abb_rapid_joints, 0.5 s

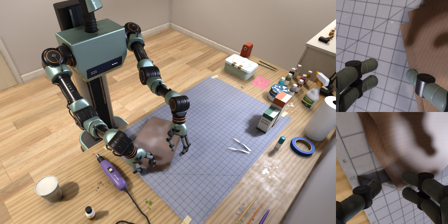R joints 49 3 65 25 -101 -74, 683 -176 36, 20 37 -91, 14 91 40, 24, tips 0 -21 145, 12 20 146, -12 20 146. L joints 64 -20 39 2 -83 25, 727 -22 62, 29 -27 -92, -95 -19 -25, 34, tips 0 26 145, 12 -25 147, -12 -25 146. Torso joints 551. Camera 1114 -515 916, -49 52 -70, 70 71 4
T_ROB_R: MoveAbsJ [49.3,3.0,64.5,24.7,-101.0,-74.3], vmax, fine, tool0;
T_ROB_R: g_MoveTo 24.5;
T_ROB_R: Set_thumb [0.0,-21.5,145.4];
T_ROB_R: Set_index [11.5,20.1,146.4];
T_ROB_R: Set_middle [-11.5,20.1,146.2];
T_ROB_L: MoveAbsJ [64.0,-19.6,39.0,1.7,-82.9,25.2], vmax, fine, tool0;
T_ROB_L: g_MoveTo 34.1;
T_ROB_L: Set_thumb [0.0,26.1,145.2];
T_ROB_L: Set_index [11.5,-25.3,146.6];
T_ROB_L: Set_middle [-11.5,-24.9,146.2];
Set_torso [550.9];

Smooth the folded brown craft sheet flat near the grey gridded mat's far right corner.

T_ROB_R: MoveAbsJ [49.3,2.9,64.5,24.6,-101.0,-74.3], vmax, fine, tool0;
T_ROB_R: g_MoveTo 24.9;
T_ROB_R: Set_thumb [0.0,-21.4,144.9];
T_ROB_R: Set_index [11.5,20.9,146.2];
T_ROB_R: Set_middle [-11.5,20.4,146.3];
T_ROB_L: MoveAbsJ [63.0,-19.2,36.9,4.9,-79.0,20.4], vmax, fine, tool0;
T_ROB_L: Set_thumb [0.0,26.2,144.9];
T_ROB_L: Set_index [11.5,-25.8,146.1];
T_ROB_L: Set_middle [-11.5,-25.2,146.2];
